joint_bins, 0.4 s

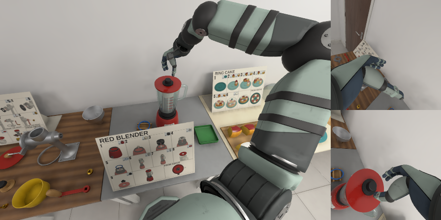R joints 155 41 38 94 54 -21 -45, 548 -289 415, 1 0 -100, 99 10 1, 44, tips 13 11 104, 20 67 106, 5 68 105, -8 34 56. L joints 168 48 67 80 74 -23 31, 491 264 693, 55 -77 -33, -70 -64 32, 81, tips 13 10 103, 18 -89 104, 3 -89 105, -11 -90 102. Torso joints 799. Base. Head -28 49. Camera 122 -37 709, 58 -32 -75, -48 -88 0

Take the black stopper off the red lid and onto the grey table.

121 131 127 137 121 140 133 120 128 133 128 128 125 128 128 125 128 128 128 128 128 128 128 128 128 128 128 255 128 128 128 128 128 128 128 128 128 128 128 128 128 128 128 128 128 128
